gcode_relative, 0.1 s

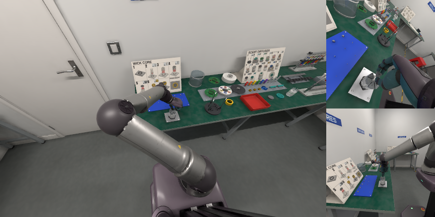R 492 -17 888, 1 1 -100, 4 -100 -1, 15, tips 16 32 124, 24 63 125, 6 62 125, -10 41 60, -21 40 54. Base. Head -9 52. Camera 17 144 1517, 61 -9 -78, -15 -99 0

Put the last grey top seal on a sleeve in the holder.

G91 G1 X-0.7 Y-0.7 Z-1.1 A0.0 B0.0 C0.0 S0.5
